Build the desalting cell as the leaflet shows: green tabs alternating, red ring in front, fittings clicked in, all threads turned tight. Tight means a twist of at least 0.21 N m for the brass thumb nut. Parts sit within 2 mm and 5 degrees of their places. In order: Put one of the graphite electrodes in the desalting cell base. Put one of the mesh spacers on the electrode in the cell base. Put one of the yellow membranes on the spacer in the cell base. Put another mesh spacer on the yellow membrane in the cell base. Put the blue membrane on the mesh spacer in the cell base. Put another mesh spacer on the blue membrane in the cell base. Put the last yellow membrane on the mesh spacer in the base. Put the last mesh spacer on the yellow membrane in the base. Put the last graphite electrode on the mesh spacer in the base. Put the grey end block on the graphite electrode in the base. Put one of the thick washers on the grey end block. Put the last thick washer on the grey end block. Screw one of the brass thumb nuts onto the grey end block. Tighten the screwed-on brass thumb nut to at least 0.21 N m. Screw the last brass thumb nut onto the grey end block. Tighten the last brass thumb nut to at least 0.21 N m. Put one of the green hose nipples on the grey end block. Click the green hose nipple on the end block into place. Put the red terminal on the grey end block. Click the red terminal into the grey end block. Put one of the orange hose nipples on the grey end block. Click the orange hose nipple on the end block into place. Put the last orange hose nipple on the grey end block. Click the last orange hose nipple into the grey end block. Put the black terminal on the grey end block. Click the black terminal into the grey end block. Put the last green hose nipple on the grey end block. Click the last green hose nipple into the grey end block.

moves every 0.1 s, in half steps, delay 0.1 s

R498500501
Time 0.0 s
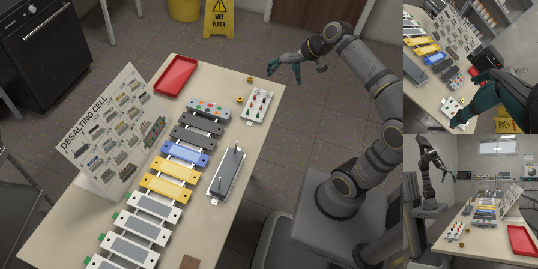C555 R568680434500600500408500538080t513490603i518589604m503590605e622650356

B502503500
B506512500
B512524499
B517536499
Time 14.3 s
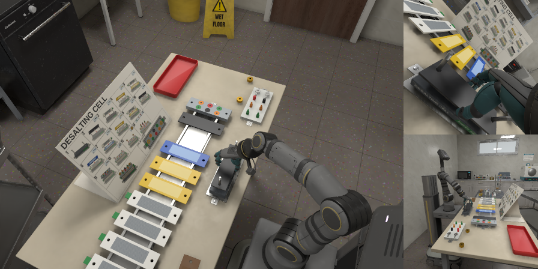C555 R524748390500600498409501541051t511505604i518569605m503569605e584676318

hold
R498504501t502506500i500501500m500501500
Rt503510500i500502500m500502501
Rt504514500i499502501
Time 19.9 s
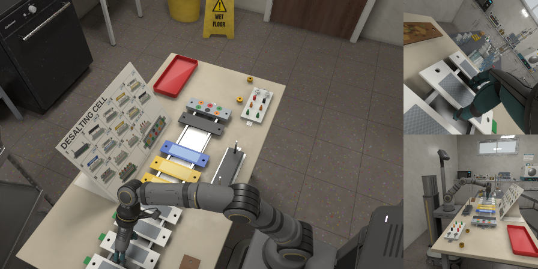C555 R445754318501600500461501408065t512500605i518579605m503578606e527692330

hold
hold
hold
Rt500505500i500494500m500494500
Rt500509500i500493501m500492500
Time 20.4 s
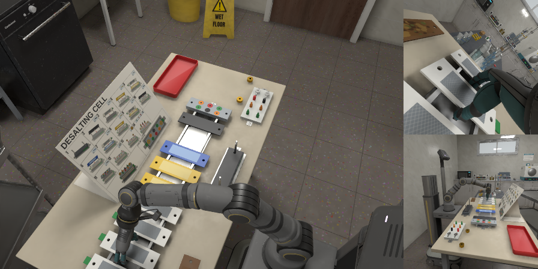C555 R445756318501600500461501408065t512500605i518579605m503578606e527692330

Rt500509500i500493500
Ri500496500
Rt500507499m500496499
Rt500508499i500496499m500494498
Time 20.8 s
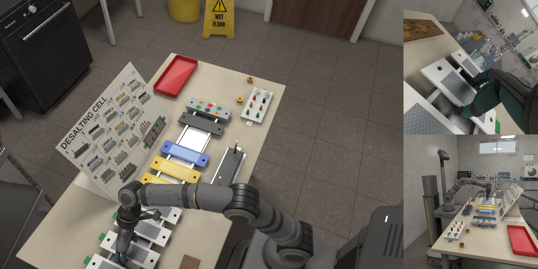C555 R445756318501600500461501408053t513506605i518572606m503572606e527692330

Rm500493498
Rt499507500i500494500m500492499
Ri500493500
Rt498508500
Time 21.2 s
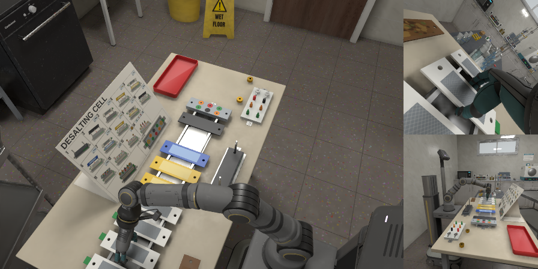C555 R445756318501600500461501408052t512506604i518570605m503570605e527692330

hold
hold
R501466502500504500500
R501434502500508500500
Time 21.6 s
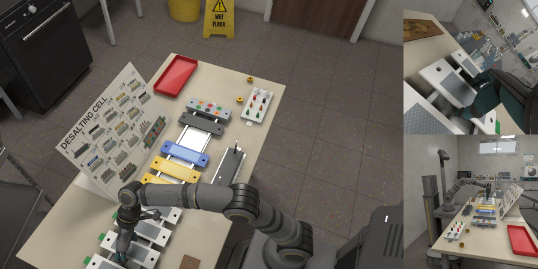C555 R445756318501600500461501408051t511505604i518569605m503569605e527692330

R506404506500520500500
R512394512500532500500
R524398521498540501500
R534410531498544501500
